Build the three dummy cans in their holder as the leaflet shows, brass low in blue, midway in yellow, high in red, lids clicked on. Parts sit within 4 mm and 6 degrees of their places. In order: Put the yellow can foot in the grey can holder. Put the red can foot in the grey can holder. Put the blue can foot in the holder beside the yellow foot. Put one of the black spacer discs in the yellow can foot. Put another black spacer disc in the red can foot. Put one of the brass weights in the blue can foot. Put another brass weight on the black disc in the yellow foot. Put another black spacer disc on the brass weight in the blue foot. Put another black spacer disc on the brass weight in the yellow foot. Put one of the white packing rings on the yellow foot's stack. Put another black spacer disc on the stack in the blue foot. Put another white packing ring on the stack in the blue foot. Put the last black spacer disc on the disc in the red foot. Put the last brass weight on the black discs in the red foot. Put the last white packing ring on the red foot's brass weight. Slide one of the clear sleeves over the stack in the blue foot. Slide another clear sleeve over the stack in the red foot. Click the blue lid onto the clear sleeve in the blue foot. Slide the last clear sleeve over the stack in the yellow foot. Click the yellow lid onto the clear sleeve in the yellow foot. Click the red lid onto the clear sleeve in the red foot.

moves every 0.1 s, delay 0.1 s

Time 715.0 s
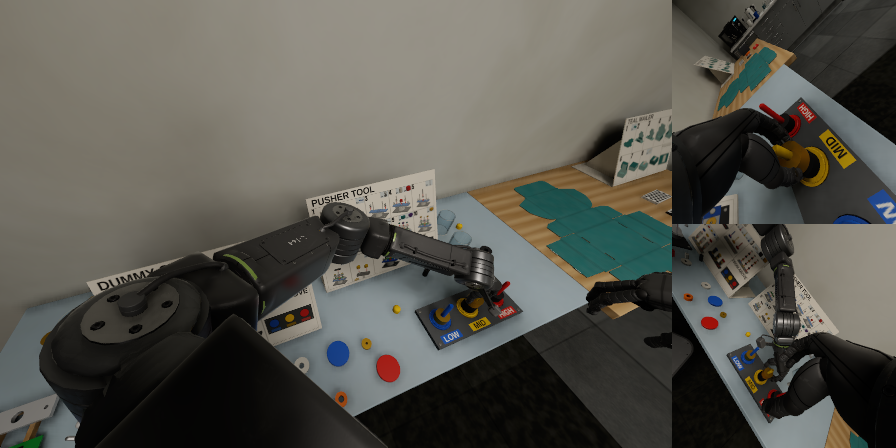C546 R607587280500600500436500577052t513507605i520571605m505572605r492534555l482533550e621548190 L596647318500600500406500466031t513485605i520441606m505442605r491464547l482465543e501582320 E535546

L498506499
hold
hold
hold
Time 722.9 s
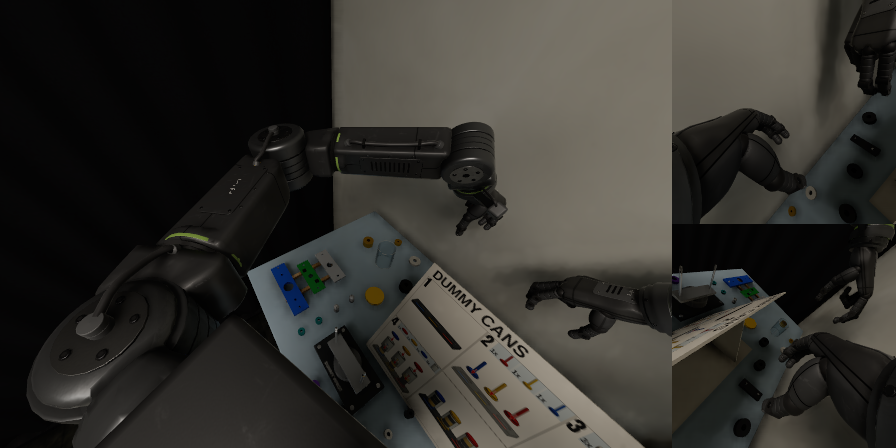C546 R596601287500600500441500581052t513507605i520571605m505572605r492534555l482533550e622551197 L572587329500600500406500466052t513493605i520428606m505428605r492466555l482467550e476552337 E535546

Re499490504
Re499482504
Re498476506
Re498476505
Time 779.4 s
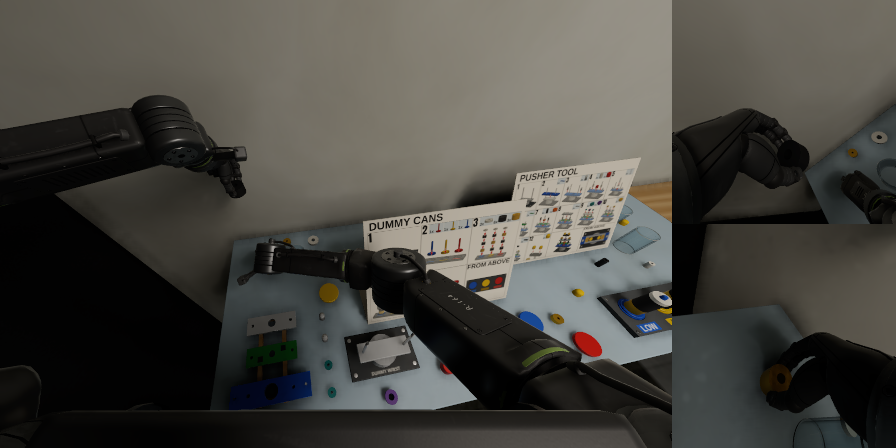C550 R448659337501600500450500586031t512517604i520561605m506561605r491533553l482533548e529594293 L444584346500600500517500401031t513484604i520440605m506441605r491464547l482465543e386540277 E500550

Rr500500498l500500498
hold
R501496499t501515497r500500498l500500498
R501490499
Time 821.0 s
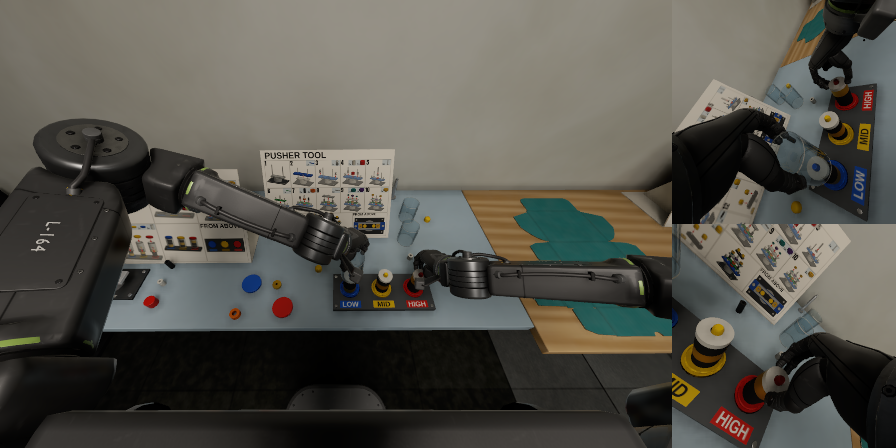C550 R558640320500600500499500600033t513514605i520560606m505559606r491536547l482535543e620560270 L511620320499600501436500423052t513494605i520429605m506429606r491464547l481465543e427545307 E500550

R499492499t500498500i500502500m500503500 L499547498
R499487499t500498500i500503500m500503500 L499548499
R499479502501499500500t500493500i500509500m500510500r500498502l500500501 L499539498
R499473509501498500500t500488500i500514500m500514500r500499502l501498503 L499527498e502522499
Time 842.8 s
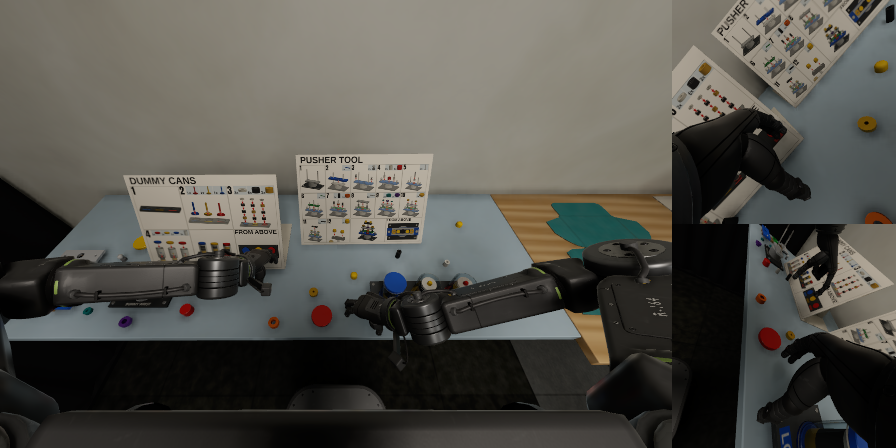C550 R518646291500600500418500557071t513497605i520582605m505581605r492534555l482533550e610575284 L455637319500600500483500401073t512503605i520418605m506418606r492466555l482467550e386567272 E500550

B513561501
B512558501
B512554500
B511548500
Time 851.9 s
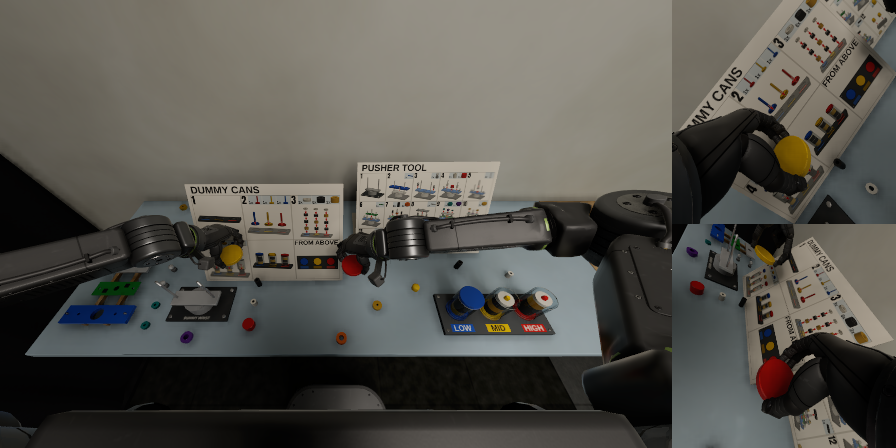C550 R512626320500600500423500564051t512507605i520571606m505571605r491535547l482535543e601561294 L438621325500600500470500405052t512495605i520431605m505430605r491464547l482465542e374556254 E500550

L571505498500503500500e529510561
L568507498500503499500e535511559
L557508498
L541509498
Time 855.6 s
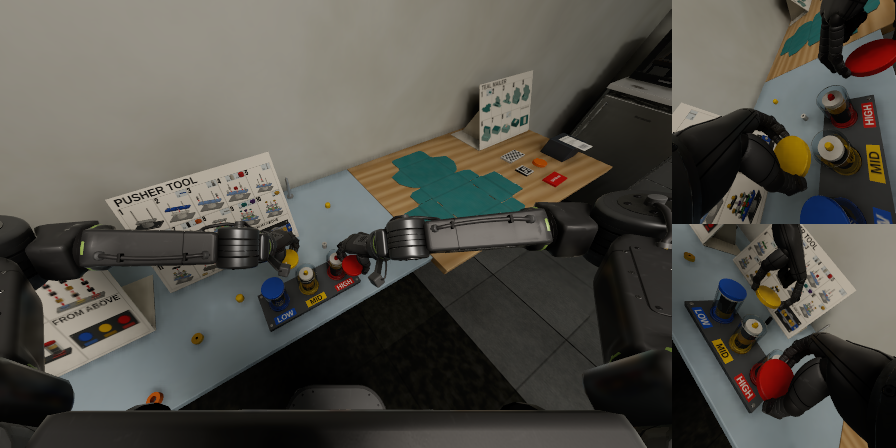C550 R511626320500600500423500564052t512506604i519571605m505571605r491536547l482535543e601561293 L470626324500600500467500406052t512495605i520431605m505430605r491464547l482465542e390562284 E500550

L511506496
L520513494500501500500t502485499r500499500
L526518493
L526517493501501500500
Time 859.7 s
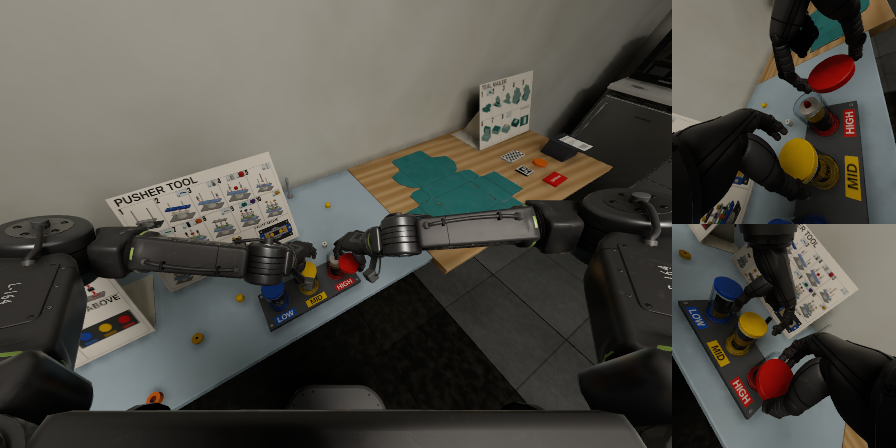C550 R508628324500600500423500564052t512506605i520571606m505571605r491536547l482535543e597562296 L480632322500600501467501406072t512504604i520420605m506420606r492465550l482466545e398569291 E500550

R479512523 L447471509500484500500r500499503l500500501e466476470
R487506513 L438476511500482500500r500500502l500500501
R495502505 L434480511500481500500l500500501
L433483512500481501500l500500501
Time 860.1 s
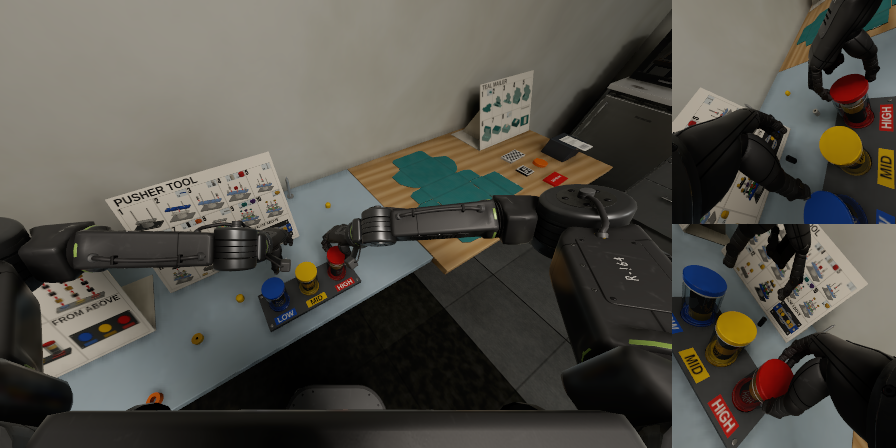C551 R501633332500600499424501565052t512507605i521571606m505571605r491536547l482535543e589564301 L464622325501600501484501401072t512503604i520419605m506419606r492465554l482467547e388561281 E500550

L432485512500481501500r500501501l500500501
L434489512500482501500l501500501
L439493511500483500500l501501502
Rt502517498i498492499 L453499508500488500500l500500501
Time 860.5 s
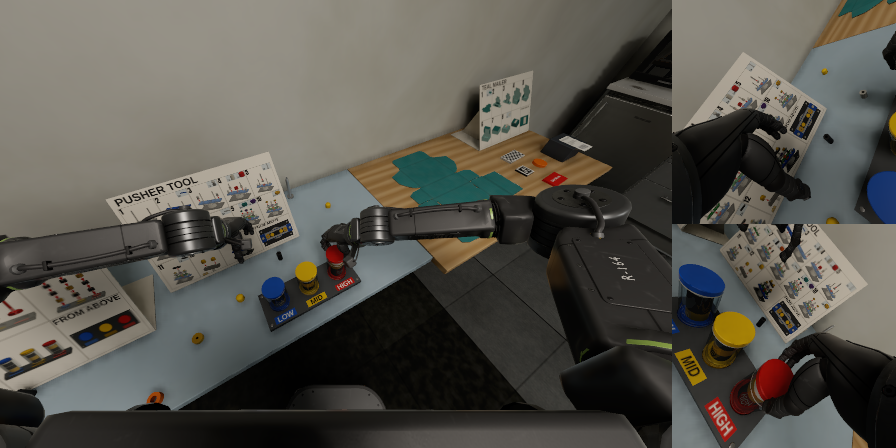C550 R501633333500600500424500565052t512507605i521571606m505571605r491536547l482535543e588565301 L441617330500600500506500400072t512503604i520419605m506419606r492466555l482467548e379558266 E500550

L469503505l500500501
L485504502
hold
hold
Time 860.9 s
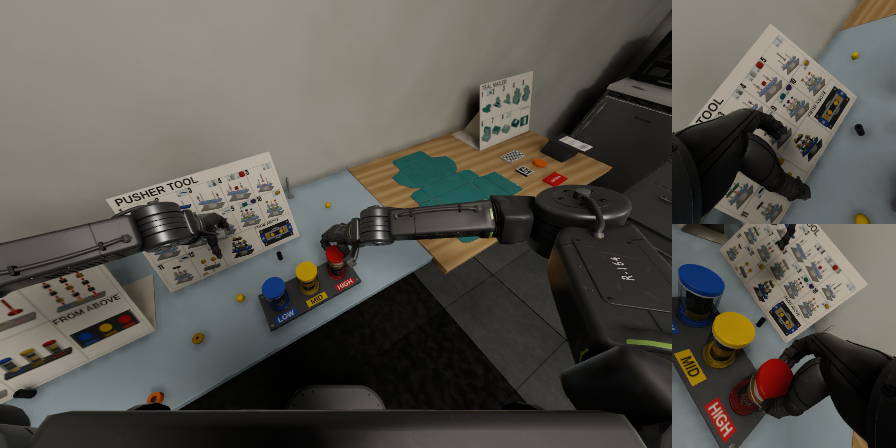C550 R501633333500600500424500565052t513507605i520571605m505571605r491536547l482535543e588565301 L428618332501600500516500401072t512503604i520419605m506419606r492466555l482467549e376557259 E500550

hold
L500499499
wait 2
L501499499
hold
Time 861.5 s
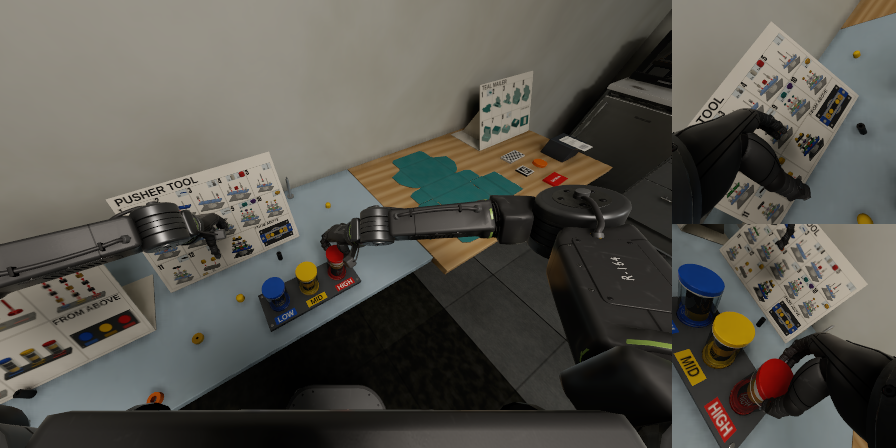C550 R501633333500600500424500565052t513507604i520571605m505571605r491536547l482535543e588565301 L427618332500600500517500401072t512503604i520419605m506419606r492466555l482467550e376557258 E500550

L502499499
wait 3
R502499499502500500500
R503499499504500500500
R503500499
R502502498
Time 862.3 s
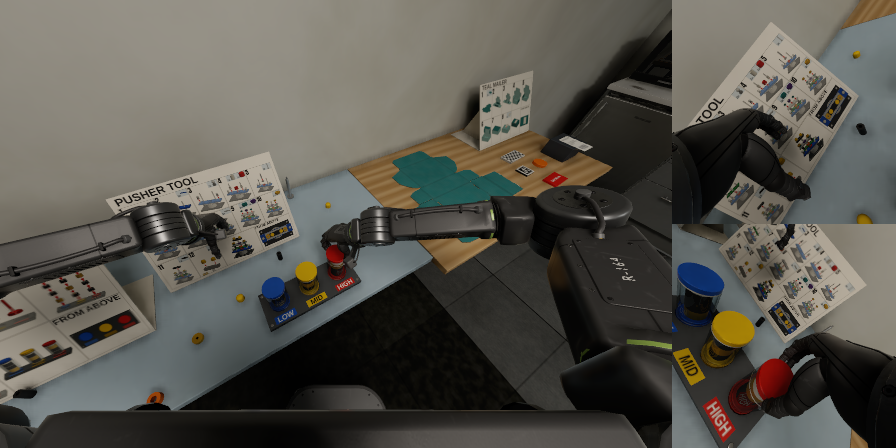C550 R501633333500600502424499565052t513507604i520571605m505571605r491536547l482535543e589565301 L427618332500600500517500401072t512503604i520419605m506419606r492466555l482467550e376557259 E500550

R501505498
R501507499 L501499499
R501507499
R501505499
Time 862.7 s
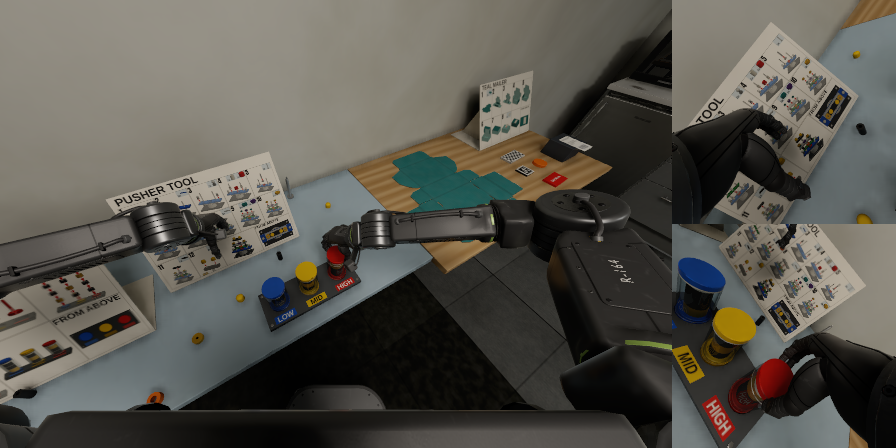C550 R501635333500600503424498565052t513507604i520571605m505571605r491536547l482535543e589567301 L427618332500600500517500401072t512503604i520419605m506419606r492466555l482467550e376557259 E500550

R501504499t500517499
R501504499
R501505499
R501505499
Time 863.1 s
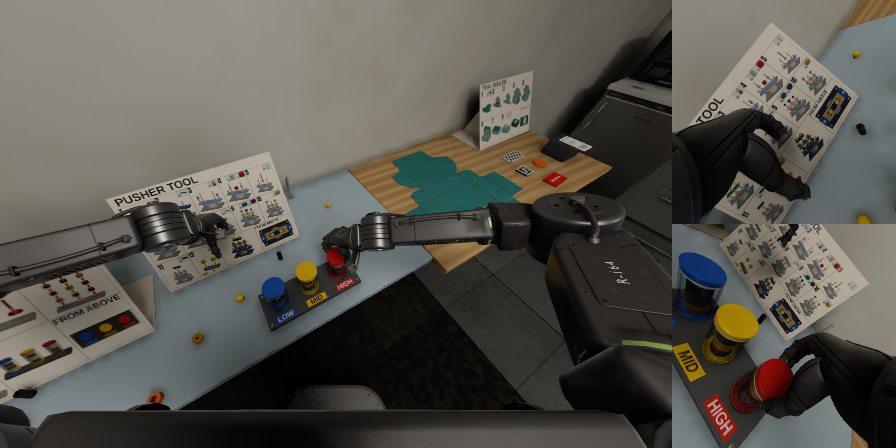C550 R501636333500600503424498565052t513506605i520571605m505571605r491536547l482535543e589568300 L427618332500600500517500401072t512503604i520419605m506419606r492466555l482467550e376557259 E500550

hold
hold
R501500500
R501497500
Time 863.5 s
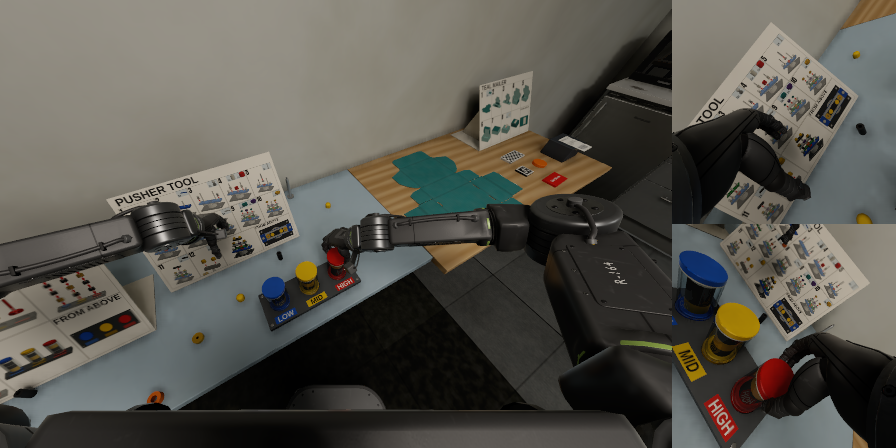C550 R501637333500600503424498565052t513506605i520571605m505571605r491536547l482535543e589568301 L427618333500600500517500401072t512503604i520419605m506419606r492466555l482467550e376557259 E500550

R501496500
hold
hold
hold
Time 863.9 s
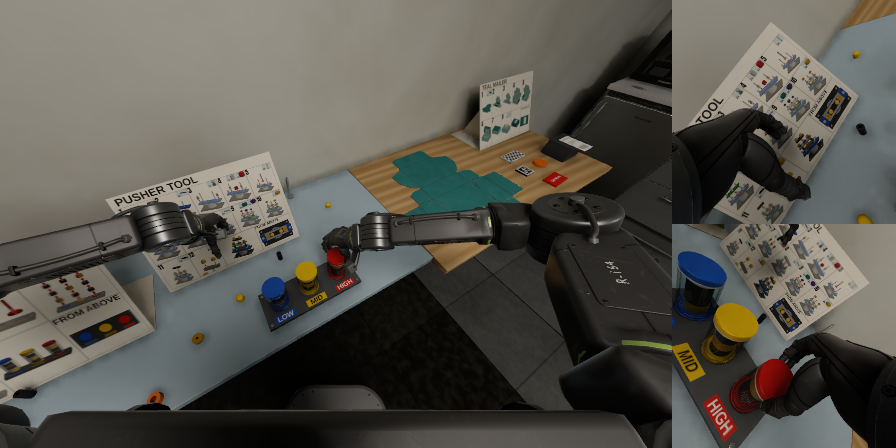C550 R501636333500600503424498565052t513506605i520571605m505571605r491536547l482535543e589568300 L427618332500600500517500401072t512503604i520419605m506419606r492466555l482467550e376557259 E500550

R501500498t500513499i500494500m500494499
R501502498t500504500i500498500m500498500
Rt500499500i500501500m500501500e499498501
Rt500499500i499501500m500501500
R501499500t500498500i499502500m500502500
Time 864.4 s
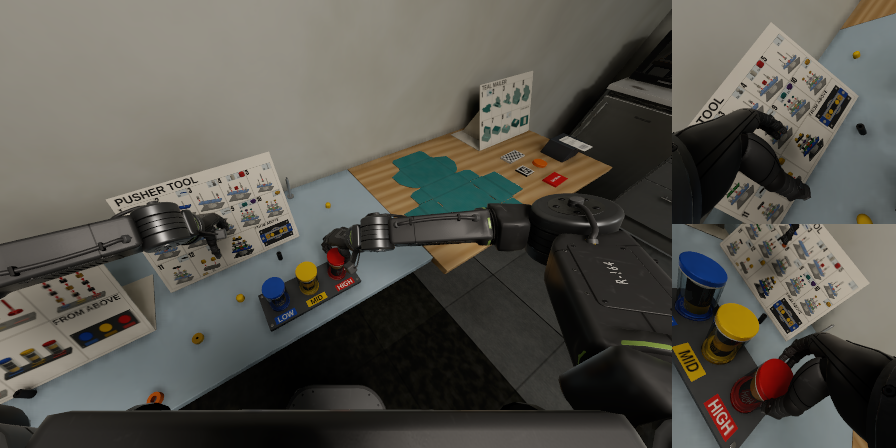C550 R501637333500600503424498565054t513505605i520572605m505572606r491536547l482535543e589568300 L427618332500600500517500401072t512503604i520419605m506419606r492466555l482467550e376557259 E500550

R501497499t500498500i500502500m500502500
R501493499t500494500i500506500m500506500r500499501l500500501
R502488499t500493500i500508500m500509500r500498503l501498502
R506479499t500495500r500499505l500498504
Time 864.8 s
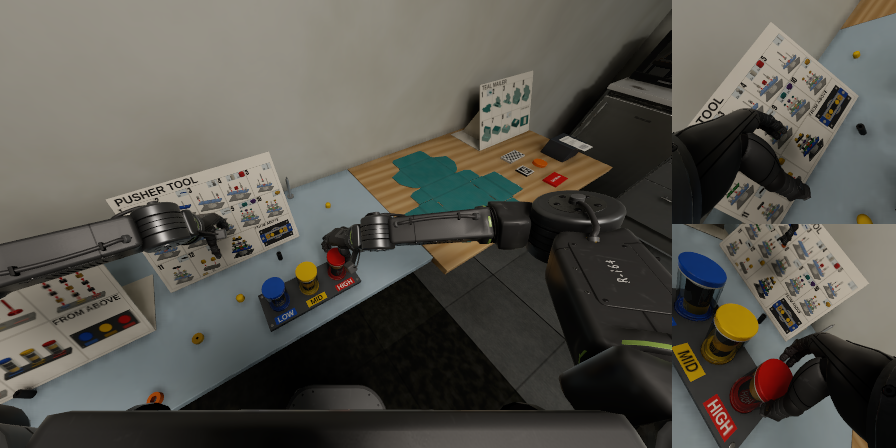C550 R502636333500600503424498565060t513502605i520575605m505575606r491535547l482535543e589567301 L427618332500600500517500401072t512503604i520419605m506419606r492466555l482467550e376557259 E500550

R513471499l500499503
R527468498499500500500r500500502
R541469498r500500502l501500501
R552473498498500500500l501500501e541474473
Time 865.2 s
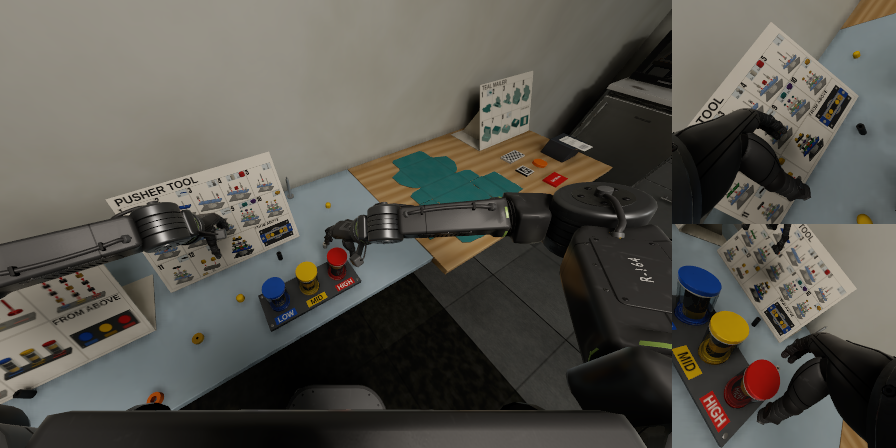C550 R506628333500600503424498565072t513497605i520581605m505582606r491534552l482533547e593561299 L427618332500600500517500401072t512503604i520419605m506419606r492466555l482467550e376557259 E500550

R558478498r500500502l500500501e542476468
R561482498r500500502l500500501e540479464 Le501501502
R561485498498500500500l500500501 Le501498503
R557489498l500500501
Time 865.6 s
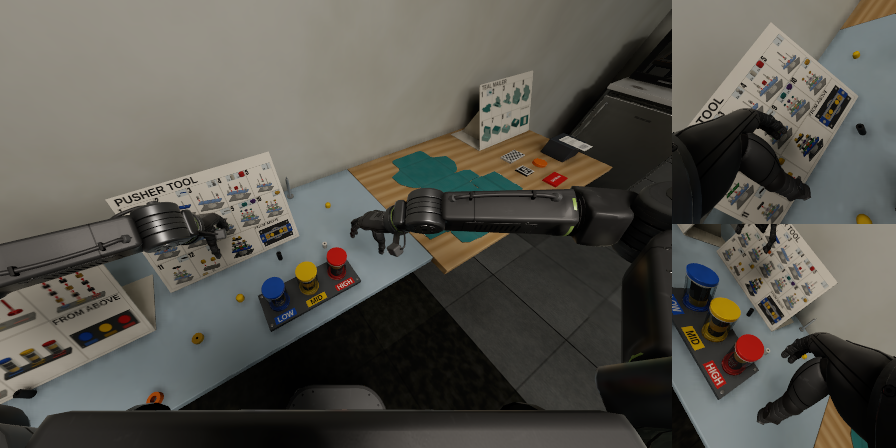C550 R524620333500600502424499565072t513497605i520581605m505582606r491534554l482533548e607553288 L427618332500600500517500401072t512503604i520419605m506419606r492466555l482467550e375557259 E500550

R551493498r500500501l500500501
R539499498
R525503499l501500501
R513504499
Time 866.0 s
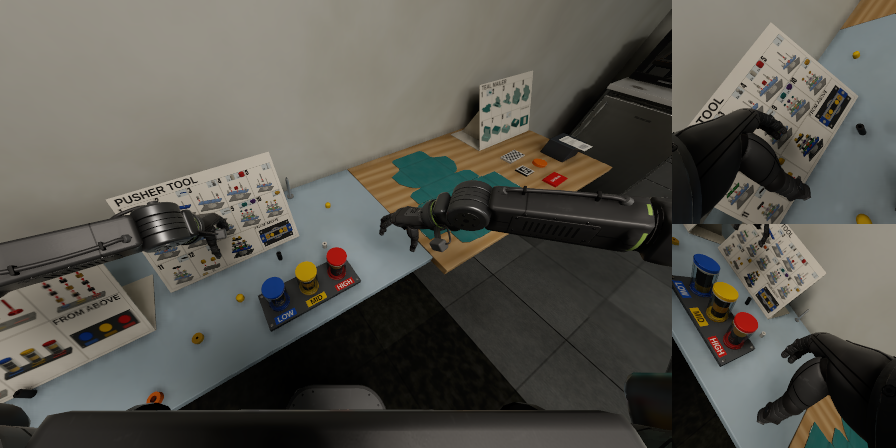C550 R541617333499600501424499565072t513497605i520581605m505582606r491534555l482533549e617551276 L427618332500600500517500401072t512503604i520419605m506419606r492466555l482467550e375557259 E500550

R505503499
hold
hold
hold
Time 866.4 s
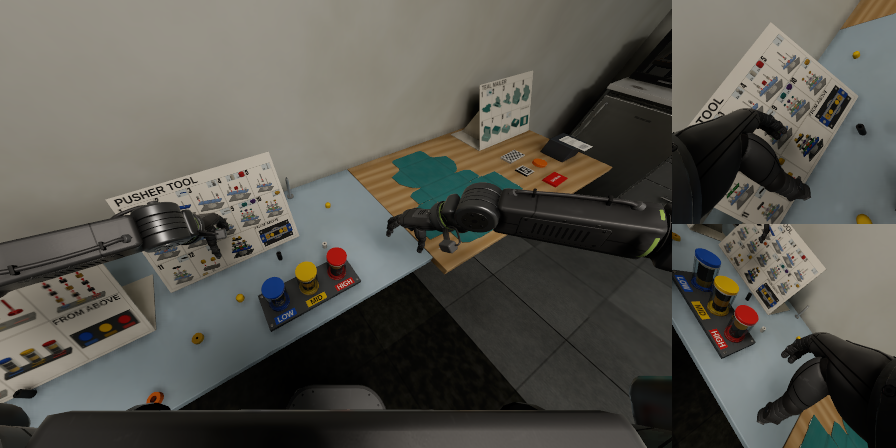C550 R545618333500600500424500565072t513497605i520581605m505582606r492534556l482533550e619551274 L427618332500600500517500401072t512503604i520419605m506419606r492466555l482467550e375557259 E500550

hold
hold
hold
R499499499
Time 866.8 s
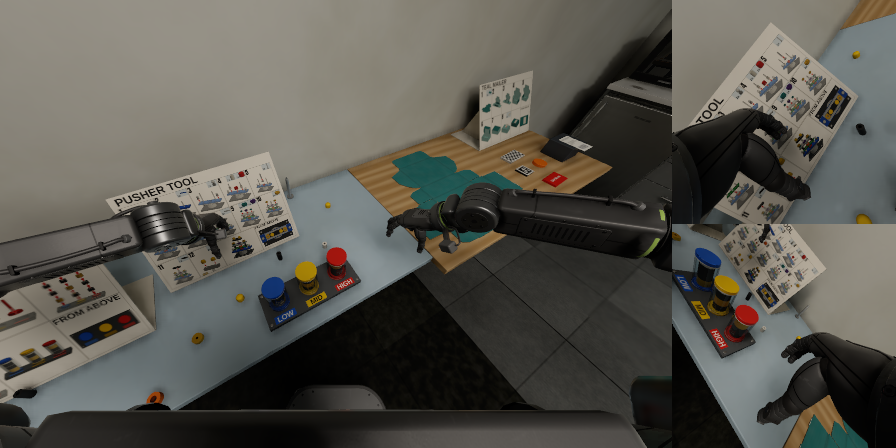C550 R545618332500600500424500565072t513497605i520581605m505582606r492534556l482533550e619551274 L427618332500600500517500401072t512503604i520419605m506419606r492466555l482467550e375557259 E500550

hold
hold
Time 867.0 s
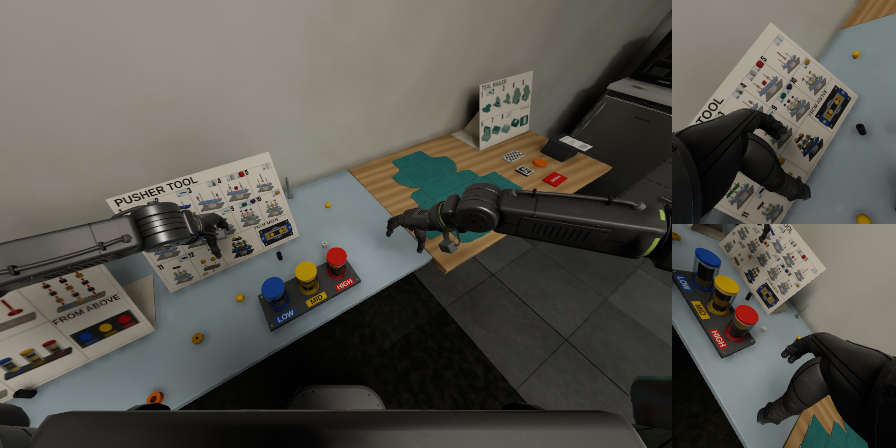C550 R545618332500600500424500565072t513497605i520581605m505582606r492534556l482533550e619551274 L427618332500600500517500401072t512503604i520419605m506419606r492466555l482467550e375557259 E500550

hold
hold
hold
hold
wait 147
done
